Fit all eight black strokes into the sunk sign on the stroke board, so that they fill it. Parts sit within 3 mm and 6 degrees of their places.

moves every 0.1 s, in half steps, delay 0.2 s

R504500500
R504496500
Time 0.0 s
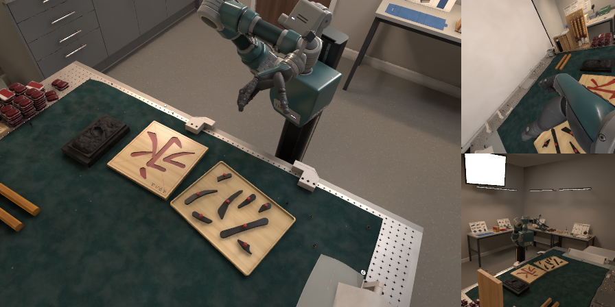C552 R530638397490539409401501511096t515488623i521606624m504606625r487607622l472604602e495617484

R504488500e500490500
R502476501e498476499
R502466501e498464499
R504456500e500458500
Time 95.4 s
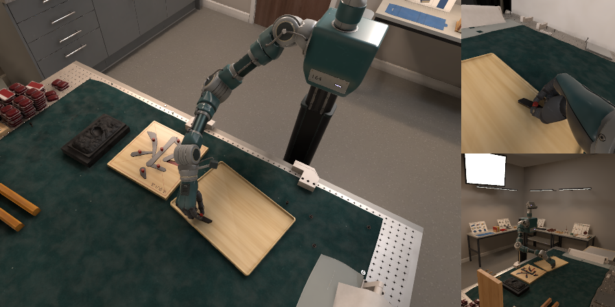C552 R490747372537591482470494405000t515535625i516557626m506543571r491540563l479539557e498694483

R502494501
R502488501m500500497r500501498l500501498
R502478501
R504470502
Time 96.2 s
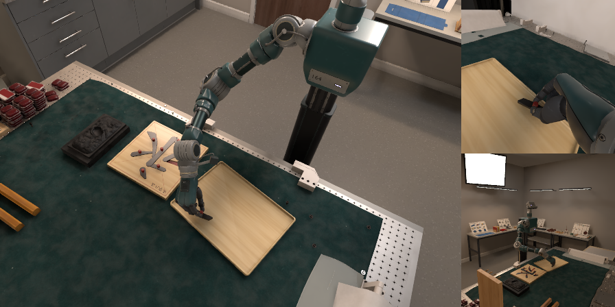C552 R490741372537591482470494405001t515535625i516557626m506544565r490541558l479541553e496693484

R504486502501500498500
hold
R504496500
hold
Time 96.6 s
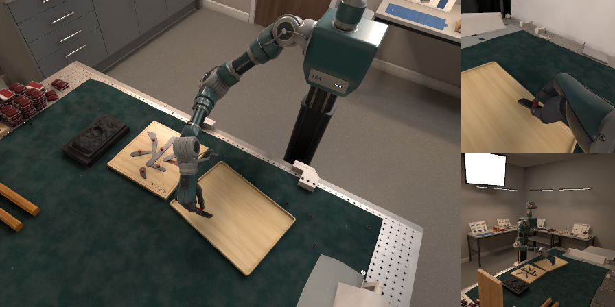C552 R490737372538591483469495405001t515535625i516557626m507544564r490542558l478541553e495692485

hold
R500496504499506502500
R500492511499514502500
R495490522500526500500
R493492530500538500500
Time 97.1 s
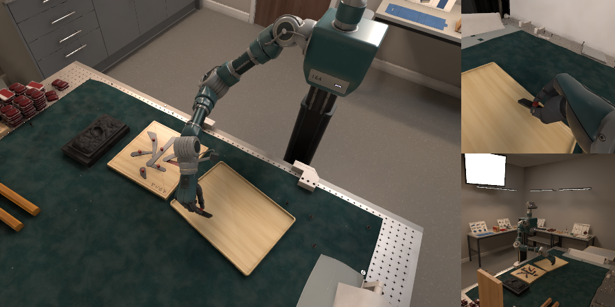C552 R489737372537591481467494406001t515535625i516557626m507544564r490542558l478541553e495692485

R490494537500550500500
R490496542500560500500
R488498543500564500500
R488500543500564500500
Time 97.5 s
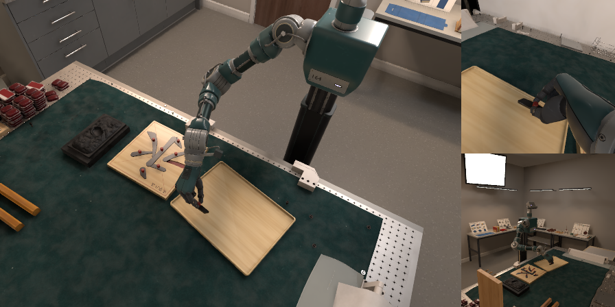C552 R487735378530591472441494419001t515535625i516557626m507544564r490542558l478541553e498694493

R486500542500564500500t502509498
R486500542502564501500
R486500542502564501500
R488500543503566499500
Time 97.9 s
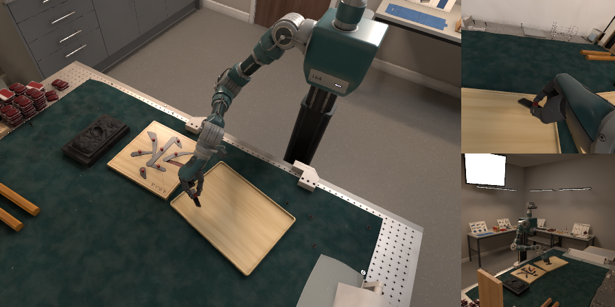C552 R483735386517591462414494449001t515535625i516557626m507544564r490542558l478541553e509703499

R488502543501566498500e558532473
R487500540500564500500e551526468
R487502540502564501500e547522462
R488502538503564499500e544518454
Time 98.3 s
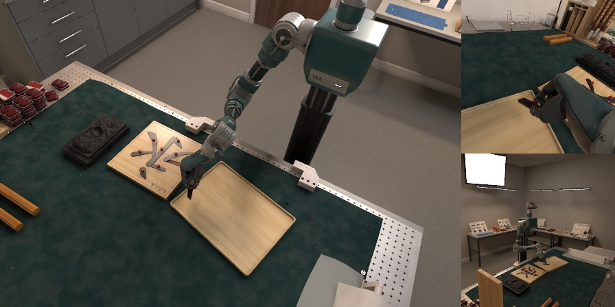C552 R479735395496591458400495498001t516535625i516557626m507544564r490542558l478541553e523711496

R488502538503566499500e538512449
R488500538503566499500e531508444
R488500538503564499500
R486500537501564498500
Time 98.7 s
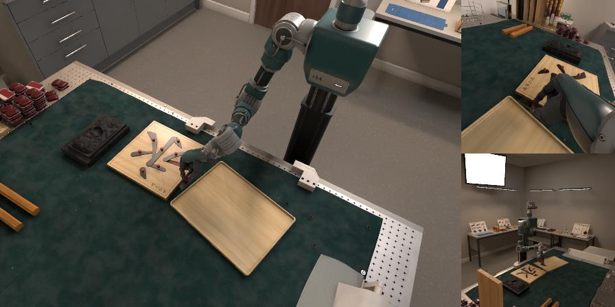C552 R474735404478591465410495542001t516535625i516557626m507544564r490542558l478541553e532715488

R486502537501564498500
R487500536503564499500
R487500536503564499500e498488440
R484500537501564498500e491484441
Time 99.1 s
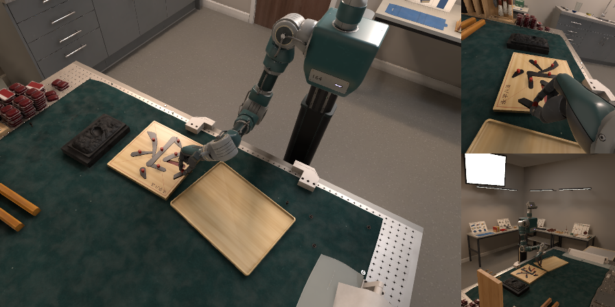C552 R471735412466591478437495577001t516535625i516557626m507544564r490542558l478541553e537715477

R481500538501566498500e498482436
R483498538500564500500e517480420
R485500535500560500500e524474415
R488506532501556498500e516470420
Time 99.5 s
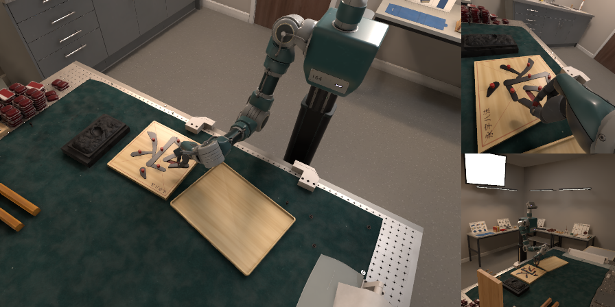C552 R467735419460592494472494596001t516535625i516557626m507544564r490542558l478541553e537713465

R489510526501546498500e501472437
R491514520500534500500e493478460
R496518514500522500500
R500520509500512500500
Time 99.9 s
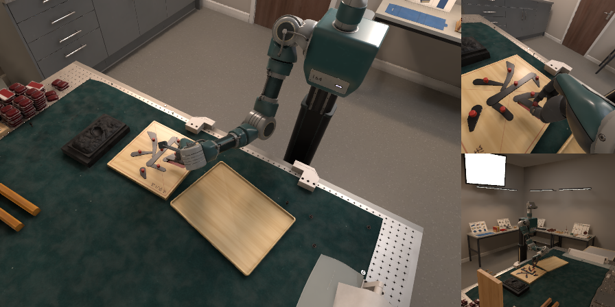C552 R463736427462592511514494599001t516535625i516557626m507544564r490542558l478541553e540708450

R500518504e489500504
R501514503499502502500e488502508
R502510501e490502507
R503504499500500500500
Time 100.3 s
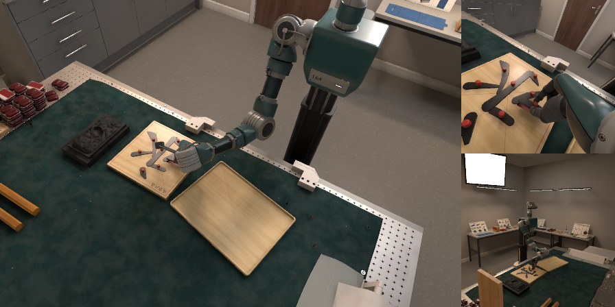C552 R463740428463592514522494597001t516535625i516557626m507544564r490542558l478541553e539706448

hold
hold
hold
R503500503500494500500
R503502503499488497500e498508519
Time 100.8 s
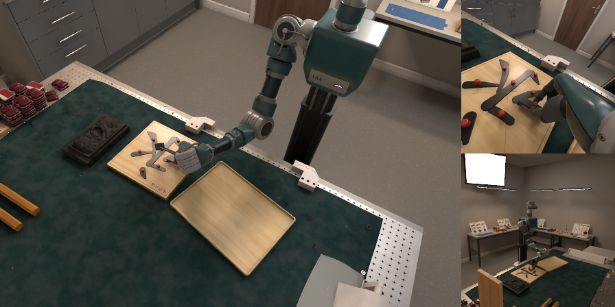C552 R463741428463592514522494597001t516535625i516557626m507544564r490542558l478541553e538706449

R504504502499490497500
hold
R502504501
R502504501
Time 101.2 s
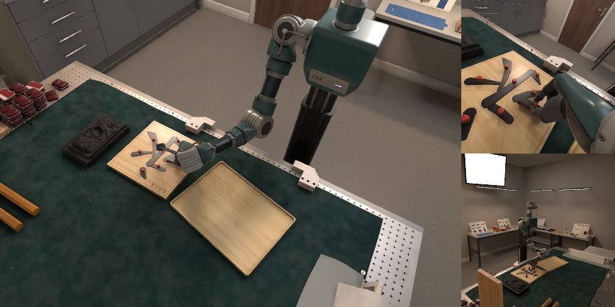C552 R463742428463592512516494598001t516535625i516557626m507544564r490542558l478541553e538708451

R502506501
R502506501
R502506501
R504504502
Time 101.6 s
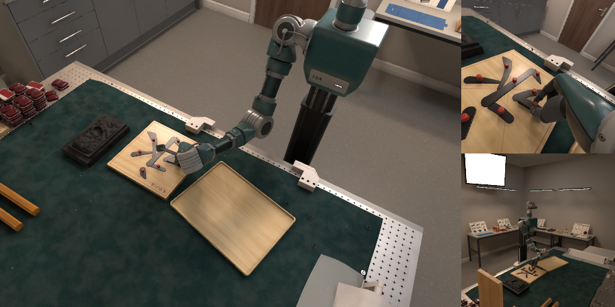C552 R463744428463592512516494598001t516535625i516557626m507544564r490542558l478541553e538708451

R504502502
hold
hold
R502502501
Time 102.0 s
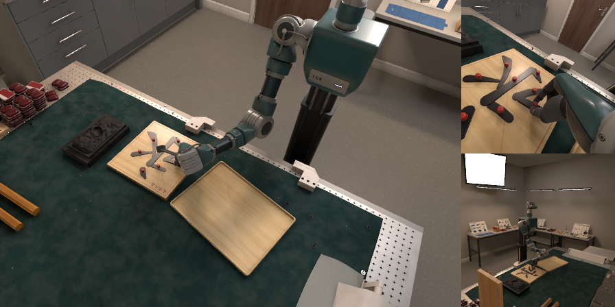C552 R463745428463592512516494598001t516535625i516557626m507544564r490542558l478541553e539708451

R502504501t500507498i501492498
R502504501t500502499i500497499
R502502501t500499500i500501500
Rt500499500
R502498501t500498500i500502500
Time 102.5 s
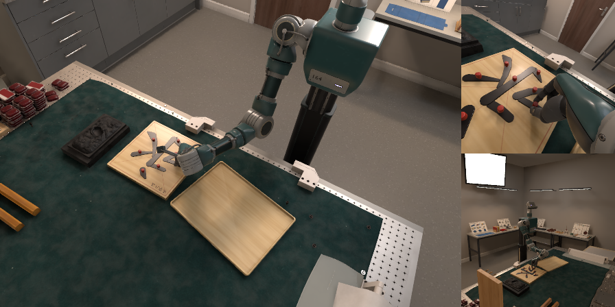C552 R463745428463592512516494598002t516534625i516557626m507544564r490542558l478541553e539708451

R502494501t500498500i500502500
R504490502t500495500i499506500m500500502r500500501l500500501
R504480500t500494499i499508499m500498504r500498503
R504472502t500496499m500497505r500497504l501497503
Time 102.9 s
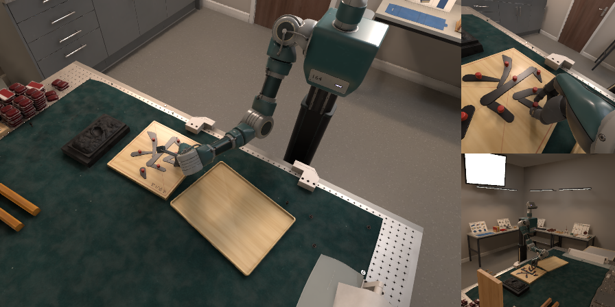C552 R462745428463592512516494598006t515531625i516560626m507544564r490542558l478541553e538708451

R498460510i500503499m500498504r500499505l501498504e500498496
R491454525i500501500m500500502r500500504e505498493
R484448546t500494500i500506500m500500502r500501503l500500502e504502500
R478446565t500488500i500512500m500500502r500500502l500500502e497506512
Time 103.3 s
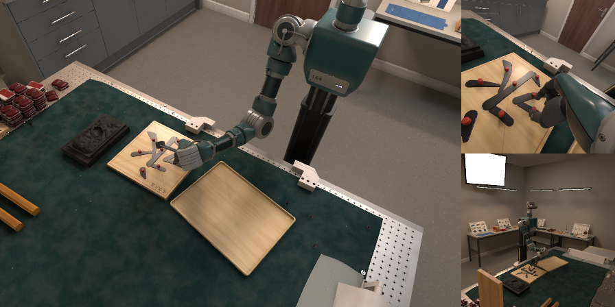C552 R462739430463592511516494598012t515527624i515567625m507542570r490539563l479539556e539708451

R471446586502500501500t500484500i500516500m500500502r500500502e487508525
R466448598t500484500i500515500m500502503l500500502e478510534
R463450604l500500501
R463452604
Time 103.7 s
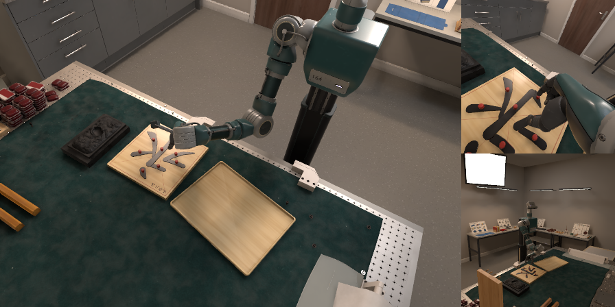C552 R457730441464592511516495599029t515516624i515579625m507542572r490540565l479539559e538709453

R466456598e475500522
R468460589e477496514
R476468570
R482474556
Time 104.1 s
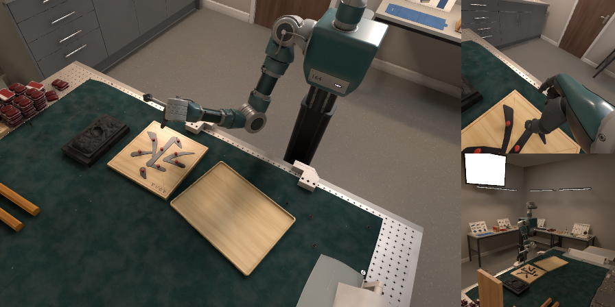C552 R448719464464593511516495599045t515505624i515588625m507544574r490540566l479539560e533710461

R488484536
R496490520
R500496509
hold
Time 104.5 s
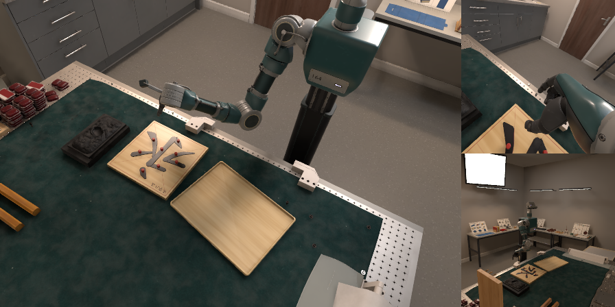C552 R444715474464593511516494599046t515505624i515588625m507544574r490540566l479539560e529710464

R502498501
hold
hold
hold
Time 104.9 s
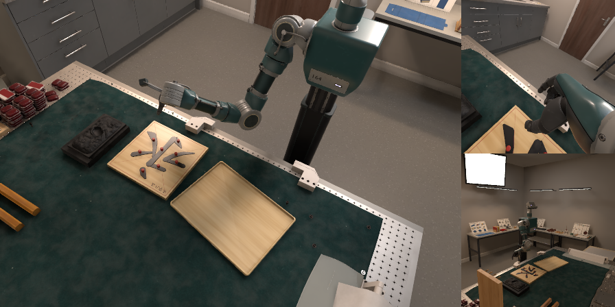C552 R444715475464592511516494598046t515505624i515588625m507544574r490540566l479539560e529710464

hold
hold
hold
hold
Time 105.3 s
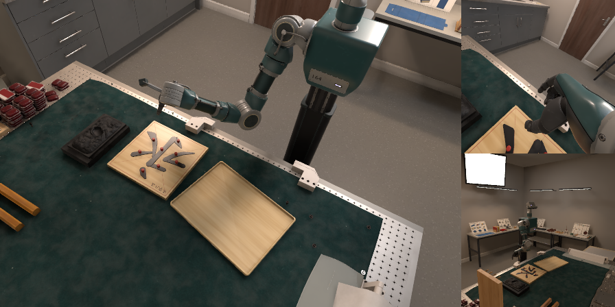C552 R444715475464592512516494598046t515505624i515588625m507544574r490540566l479539560e528710464

done
